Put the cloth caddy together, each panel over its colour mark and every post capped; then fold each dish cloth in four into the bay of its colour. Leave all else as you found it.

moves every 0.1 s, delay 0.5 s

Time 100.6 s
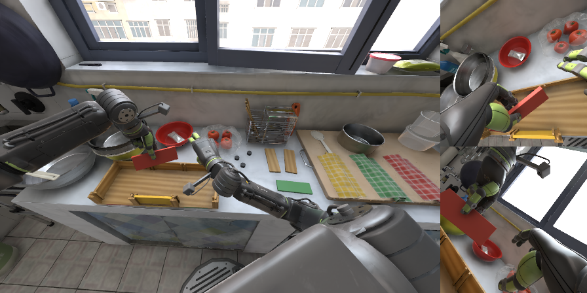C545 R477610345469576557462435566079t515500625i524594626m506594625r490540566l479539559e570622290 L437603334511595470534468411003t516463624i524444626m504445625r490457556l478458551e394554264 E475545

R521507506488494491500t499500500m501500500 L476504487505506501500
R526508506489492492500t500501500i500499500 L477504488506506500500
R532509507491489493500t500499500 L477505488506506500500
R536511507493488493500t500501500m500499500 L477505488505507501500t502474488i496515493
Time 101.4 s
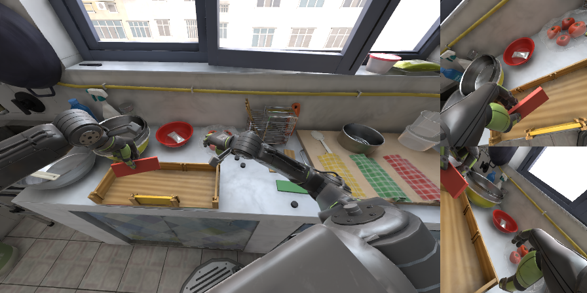C545 R497618350486597518435477572077t515501624i524593626m507593625r490540566l478539560e589603302 L418608325505598483517483403003t516462624i524444626m504445625r490457556l478458551e379559244 E475545

R541513507496485494500t500499500i500499500m500499500 L475505488506506500500
R541513508496486495500t500499500m500499500 L475505488506506501500t501474488
R541513510497486496500t500499500i500499500 L476505488505506501500
R540512511498487497500t500504500m500498500 L480507489504506500500
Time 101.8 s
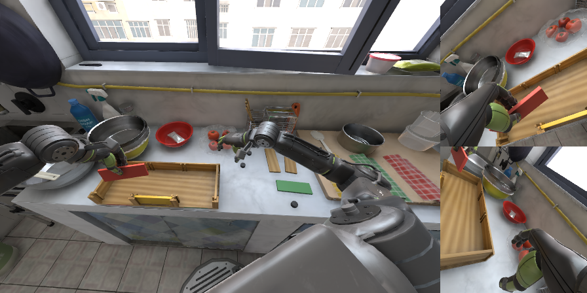C545 R515624353492599508420489558074t515503624i524592626m507592625r490540566l478539560e603589298 L407610320503599490508490401003t516462624i523444625m504445625r490457556l478458551e373561232 E475545

R540509512498488498500t500509500i500497500m500496500r500500498l501500498 L483508491504505500500
R540508513499488499500t500503500i500499500m500499500r500500499l501500500 L488508493503503500500
R539507515500488500500t500498500i500499500r500500501 L493509496
R538508516500488500500r500500501l500500501 L497510498501501500500
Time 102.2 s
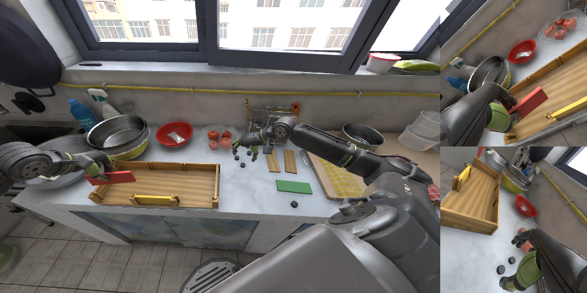C545 R533630357498600501409498540074t515503624i524591625m507591625r490540566l478539560e610580296 L397613316501600498499498400003t515462624i523444625m504445625r490457556l478458551e370563220 E475545

R538507517500489500500 L499511498
R536506515501490500500i500499500 L500510498
R530504512501492500500 L500509498
R523502508500494499500 L500506499
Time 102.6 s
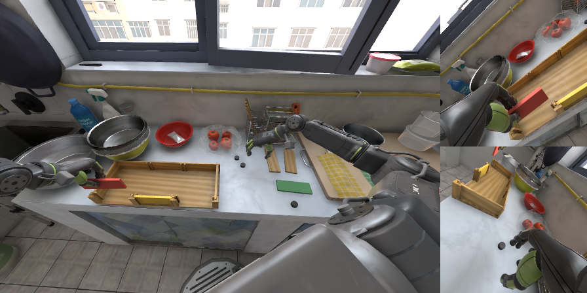C545 R550634364499600499403500524067t515507624i524589625m507589625r490540566l479539559e610580296 L391617313501600502494502400003t515462624i523444625m504445625r490457556l478458551e370564215 E475545

R515501505500496499500 L500504499
R508500502500497500500 Lt500474488m501512494
L500500499
hold
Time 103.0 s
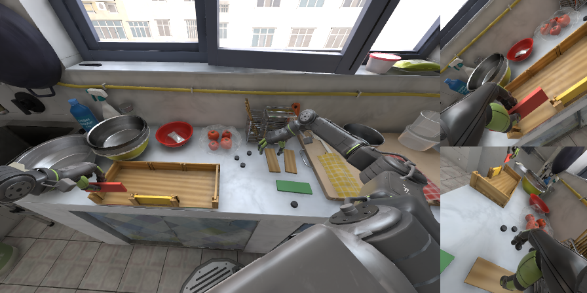C545 R563637370498600500401498511070t515505624i523589625m507589625r490540566l479539560e605584299 L391621313501600503493503400003t515462624i523444625m504445625r490457556l478458551e370566214 E475545

hold
hold
hold
hold
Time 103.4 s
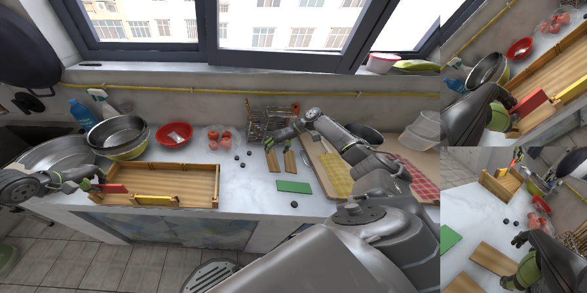C545 R569638372498600499400498505070t515505624i523589625m507589625r490540566l479539560e603585302 L391623313501600503493503400003t515462624i523444625m505445625r490457556l478458551e370567214 E475545

R499498499
L499499498
hold
hold
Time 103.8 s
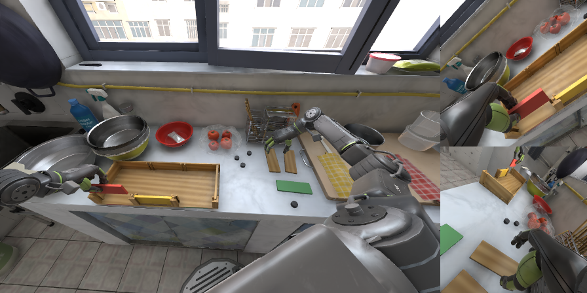C545 R569638372499600499400499505070t515505624i523589625m507589625r490540566l479539560e603585302 L391623313501600503493503400003t515462624i523444625m506445625r490457556l478458551e370567214 E475545

L500499499
hold
L501500499
L501501499
L501502498501499501500
L501503498502498501500
L501503498
L500503499
L500504499
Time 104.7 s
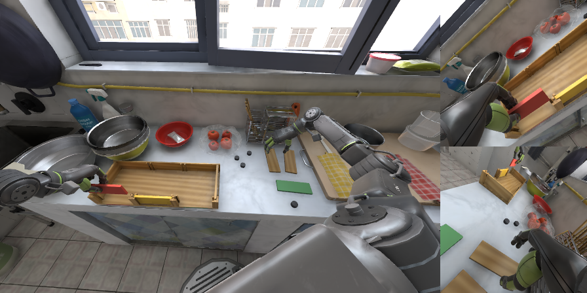C545 R569638372499600499400499505070t515505624i523589625m507589625r490540566l479539560e603585302 L391624313501600503493503400003t514462624i523444625m506445625r490457556l478458551e370567214 E475545

L500505499e500499501
L500503499
L500501499
hold
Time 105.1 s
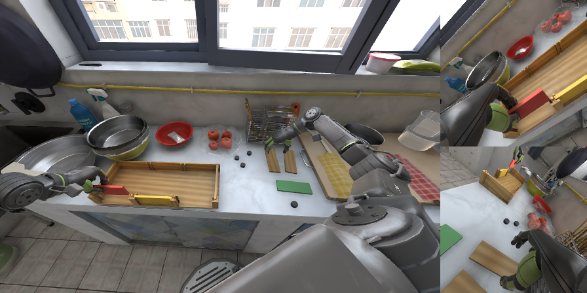C545 R569638372499600499400499505070t515505624i523589625m507589625r490540566l479539560e603585302 L391625313500600504495504400003t514462624i523444625m506445625r490457556l478458551e370568214 E475545

hold
hold
L500500499
L500501499t501475489
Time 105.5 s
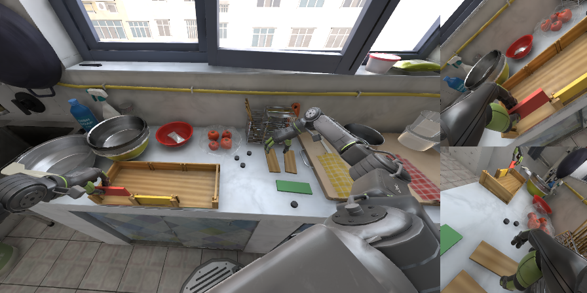C545 R569638372499600499400499505070t515505624i523589625m507589625r490540566l479539560e603585302 L391627313500600504495504400003t514462624i523444625m506445625r490457556l478458551e370568214 E475545

L500502498
L500502498
L500503498
L499503499
L499503499
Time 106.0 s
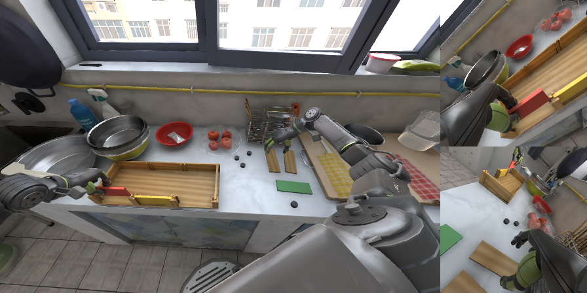C545 R569638372499600499400499505070t515505624i523589625m507589625r490540566l479539560e603585302 L392628313500600504495504400003t514462624i523444625m506445625r490457556l478458551e370568214 E475545

L499503499
L500502499
L500501499
hold
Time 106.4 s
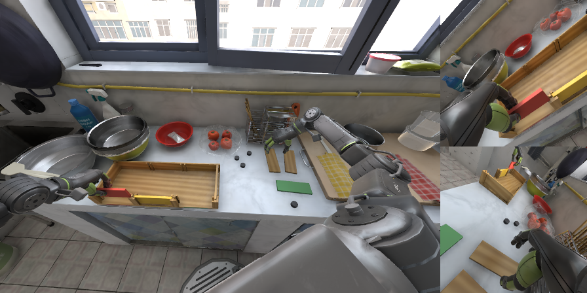C545 R569638372499600499400499505070t515505624i523589625m507589625r490540566l479539560e603585302 L391630313500600504495504400003t514462624i523444625m506445625r490457556l478458551e370568214 E475545

hold
hold
L500502499
L500505499
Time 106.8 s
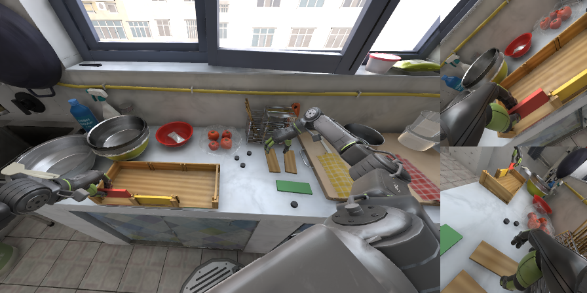C545 R569638372499600499400499505070t515505624i523589625m507589625r490540566l479539560e603585302 L391631313500600504495504400003t514462624i523444625m506445625r490457556l478458551e370569214 E475545

L500508499
L499510498
L499512498
L500513498
L500512498
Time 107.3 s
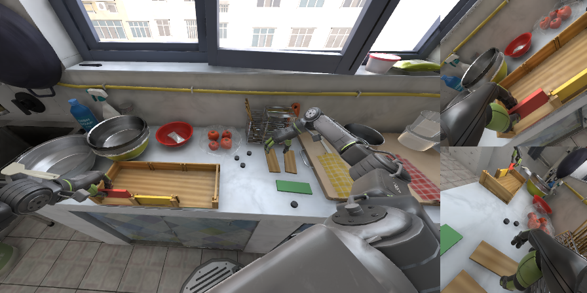C545 R569638372499600499400499505070t515505624i523589625m507589625r490540566l479539560e603585302 L391632313500600504495504400003t514462624i523444625m506445625r490457556l478458551e370569215 E475545

L500511498
L500509498
L500507499
L500505499
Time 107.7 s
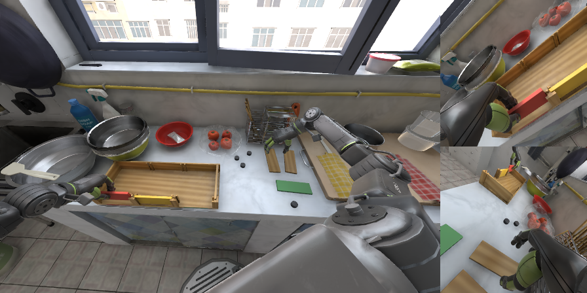C545 R569638372499600499400499505070t515505624i523589625m507589625r490540566l479539560e603585302 L391638313500600504495504400003t514462624i523444625m506445625r490457556l478458551e371572215 E475545

L500504499
L500503499
L500503499
hold
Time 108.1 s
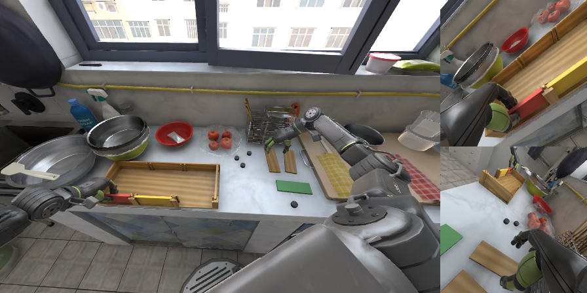C545 R569638372498600499400499505070t515505624i523589625m507589625r490540566l479539560e603585301 L391642312500600504495504400003t514462624i523444625m506445625r490457556l478458551e371573215 E475545

L499503498500500500500
hold
hold
Lt501487496i499507498m500507497
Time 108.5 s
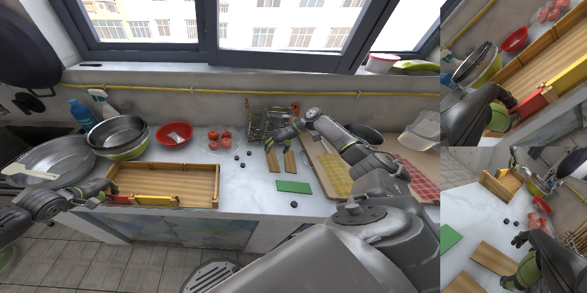C545 R569638372498600499400499505070t515505624i523589625m507589625r490540566l479539560e603585302 L391643313500600505495505400003t514463624i523444625m506445625r490457556l478458551e371574216 E475545

L499502498t501500500i500501500m500501500
L499501498t500502500i500498500m500498500
Lt500503500i500496500m500496500
L500500498t500509500i500489500m500489500r500501502l500501501
Lt500514500i500485500m500485500r500501504l501503503
L500498499t500510500i501490500m500489500l500501504
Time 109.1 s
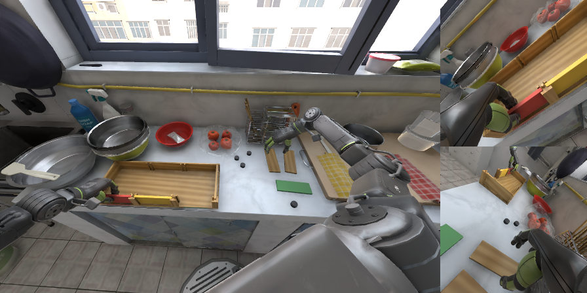C545 R569638373498600499400499505070t515505624i523589625m507589625r490540566l479539560e603585302 L391643313500600505495505400004t515463624i523444625m506445625r490457556l478458551e371574216 E475545

Lm500495500r500501506l500501503
Lr500501505l501501506
Lr500501505
L500496499r500500502
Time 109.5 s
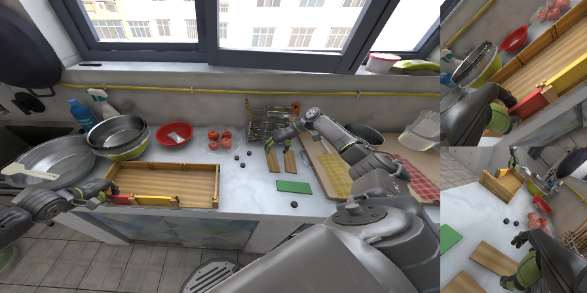C545 R569638372499600499400499505070t515505624i523589625m507589625r490540566l479539560e603585302 L392643312500600504495504400018t515470624i523436625m506437625r490458557l478459551e371574216 E475545

L500492498r500500501
L500486498
L500482499
L502476502500499500500e498489502
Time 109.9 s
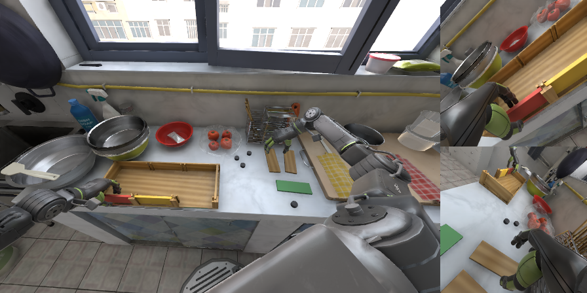C545 R569638372499600499400499505070t515505624i523589625m507589625r490540566l479539560e603585302 L392643313500600504495504400034t515478624i524429625m506429625r490460565l479461558e371574216 E475545

L506472504499498500500
L512471507497496499500
R500499499 L519472511495494499500
L525471515494493499500
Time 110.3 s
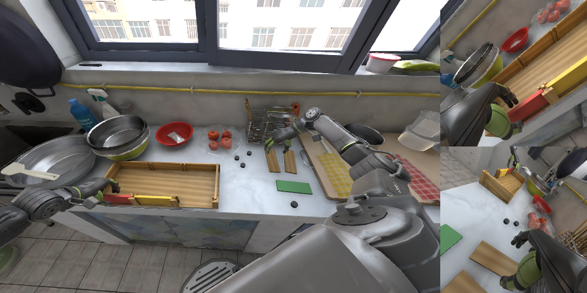C545 R569638372499600499400499505070t515505624i523589625m507589625r490540566l479539560e603585302 L392639312500600504495504400034t515478624i524429625m506429625r490459566l479461559e371572215 E475545

R500500500t500501500m500499500 L528471517493492499500
R500502502 L529471516493492499500
R499504503 L529471515493492499500e512486538
R499506504 L529470515493492499500e514482538
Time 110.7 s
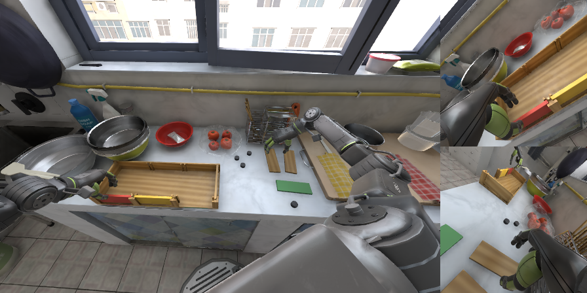C545 R569638372499600499400499505070t515505624i523589625m507589625r490540566l479539560e603585302 L395628315501600502499502400034t515478624i524429625m506429625r490459566l479461559e371568220 E475545

R500507505 L529469516493491499500
R500508505i500499500 L528470516493491499500
R500508505501500499500i501500500 L528471517494492499500
R500508506t500505500i500498500m500497500r500500499l500500499 L528471517494492498500
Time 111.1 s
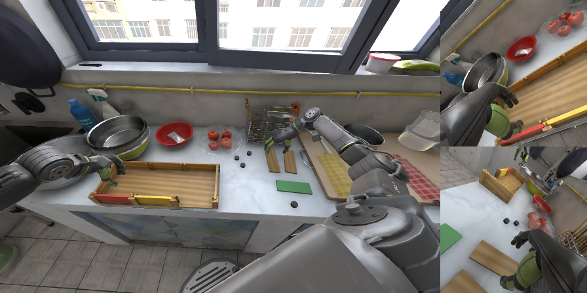C545 R569639373498600499400498505069t515505624i523589625m507588625r490540566l479539560e602586302 L409614323503599490512490401034t515478624i524429625m506429625r490459566l479461559e374564235 E475545

R499507506t500501500i500500499m500499500r500501500l500500499 L528471516493492498500
R499506505500499500500i500499500r500500501l501500500 L525473514494492499500
R499505504r500500501 L520478511495494500500
R498503503 L514484507497496499500
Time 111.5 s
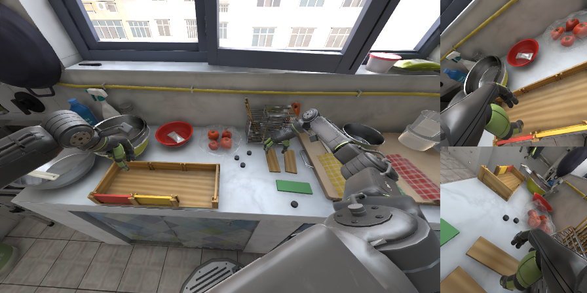C545 R569642376498600499400499505068t515505624i523588625m507588625r490540566l479539560e598588305 L420603329506598482523481405034t515478624i524429625m506429625r490459566l479461559e382556251 E475545

R499501501 L509490504498497499500
hold
hold
hold
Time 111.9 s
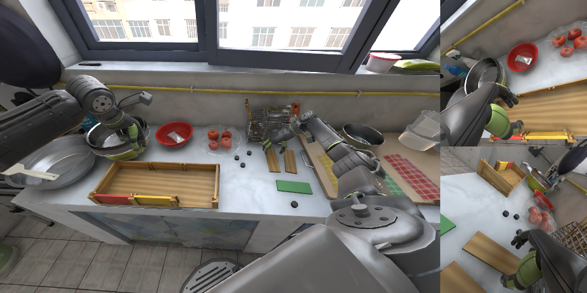C546 R569646379499600500400499504066t515507624i524588625m507587625r490540566l479539559e593589308 L431591336511596474534472410034t515478624i524429625m506429625r490459566l479461559e393549263 E475545

hold
hold
hold
hold
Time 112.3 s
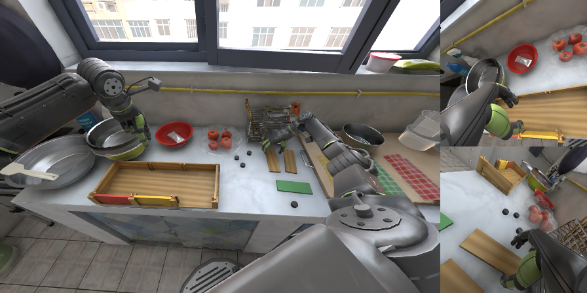C546 R569647380499600500400499504066t515507624i524587625m507587625r490540566l479539560e592589309 L435588338512595471537469412034t515478624i524429625m506429625r490459566l479461559e396548266 E475545

R499501499
R499504499t500501500m500499500
R499506499t500501500
R500508498
R500508498t500507500i500497500m500497500r500500499l500500499
R500506499t500504500i500496500m500496500l499500500
R499502499t500508500i499496500m500496500l500500499
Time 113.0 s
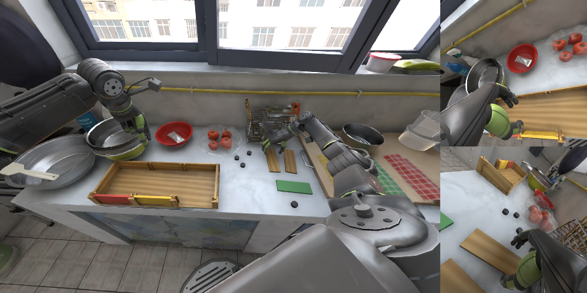C546 R569648380499600500400499504066t515507624i524587625m507587625r490540566l479539560e592589309 L435588338512595471537469412034t515478624i524429625m506429625r490459566l479461559e396548266 E475545

R499500498t500499500i500498500m500498500l500500501
R500500498t500499500
Rt500497500
R500501499
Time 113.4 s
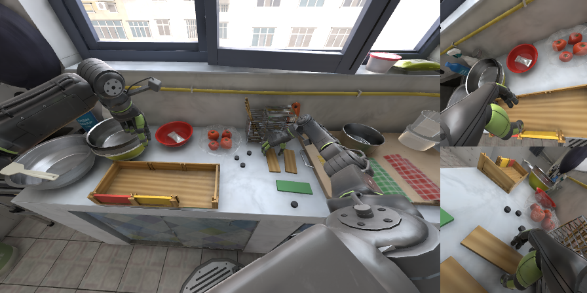C546 R569652380499600500400499504060t515510624i524586625m506585625r490540566l479539559e590590310 L435588338512595471537469412034t515478624i524429625m506429625r490459566l479461559e396548266 E475545

hold
R500500498t500497500
hold
hold
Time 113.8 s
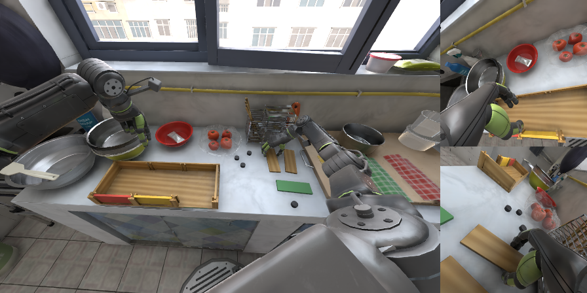C546 R569652380499600500400499504055t515513624i524583625m506583625r490540566l479539560e590591310 L435588338512595471537469412034t515478624i524429625m506429625r490459566l479461559e397548266 E475545

Rt500503500i500495500m500495500
Rt500504500
Rt500504500i500495500m500495500
Rt500503500i500499500m500499500l500500499
Rt500508500i499498500m500497499r500500498l500500498
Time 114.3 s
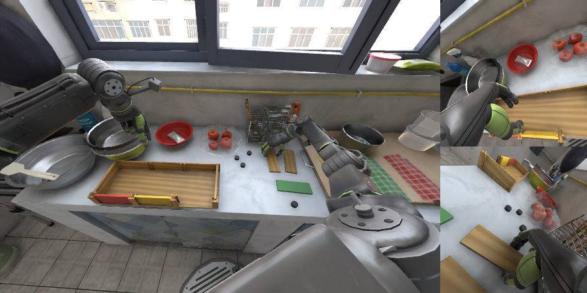C546 R569652380499600500400499504056t515512624i524583625m506583625r490540566l479539560e590591310 L435588338512595471537469412034t515478624i524429625m506429625r490459566l479461559e397548266 E475545

Rt500511499i499496500m500496499r500500497l501500497
Rr500500497
Rt500511499i500494499m500494499r500500497l501501497
Rr500500497
Rr500500497l500500498
Rr500500497l500500498
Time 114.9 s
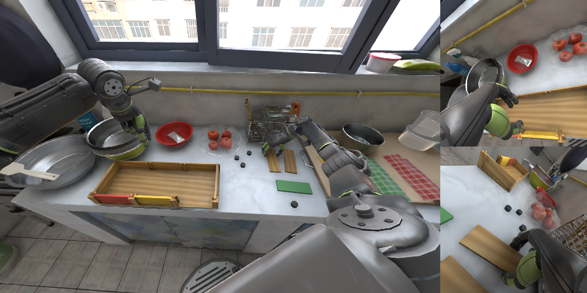C545 R569652380499600500400499504052t515513625i524580626m506580626r490540564l478539559e590591310 L435588338512595471537469412034t515478624i524429625m506429625r490459566l479461559e397548266 E475545

hold
Rt501511499r500501498l500501498
hold
hold
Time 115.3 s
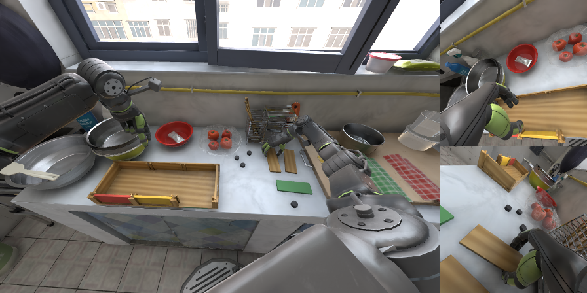C545 R569652380499600500400499504051t515514624i524579625m507579625r490540560l479540554e590591310 L435588338512595471537469412034t515478624i524429625m506429625r490459566l479461559e397548266 E475545

R499499498r499501499l500501499
R499497498
R499493498
R499490498r500501499l500501499
R499489498 L499499498
R499490498
R500492499
